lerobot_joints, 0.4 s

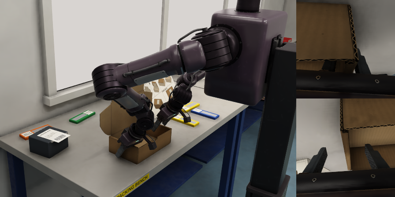R joints 45 48 -89 114 -36 -64 125, 419 -138 68, 52 -5 -86, 9 100 0, 76. L joints 68 30 -117 98 -38 -51 138, 456 103 22, 50 3 -86, 9 99 9, 30. Torso joints 899. Base. Camera -269 1089 737, 49 -79 -36, -84 -54 4
{"right_j1.pos": 44.9, "right_j2.pos": 48.2, "right_j3.pos": -88.6, "right_j4.pos": 113.6, "right_j5.pos": -35.6, "right_j6.pos": -64.1, "right_j7.pos": 125.5, "right_grip.pos": 69, "left_j1.pos": 67.7, "left_j2.pos": 29.5, "left_j3.pos": -116.7, "left_j4.pos": 97.7, "left_j5.pos": -37.8, "left_j6.pos": -51.2, "left_j7.pos": 138.2, "left_grip.pos": 28, "t1.pos": 898.6, "forward.pos": 0.0, "left.pos": 0.0, "turn_left.pos": 0.0}

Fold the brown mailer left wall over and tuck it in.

{"right_j1.pos": 41.4, "right_j2.pos": 63.4, "right_j3.pos": -76.9, "right_j4.pos": 122.6, "right_j5.pos": -50.8, "right_j6.pos": -52.7, "right_j7.pos": 131.0, "right_grip.pos": 69, "left_j1.pos": 68.6, "left_j2.pos": 34.7, "left_j3.pos": -111.2, "left_j4.pos": 109.0, "left_j5.pos": -49.6, "left_j6.pos": -58.4, "left_j7.pos": 145.6, "left_grip.pos": 69, "t1.pos": 899.4, "forward.pos": 0.4, "left.pos": -0.2, "turn_left.pos": 0.0}
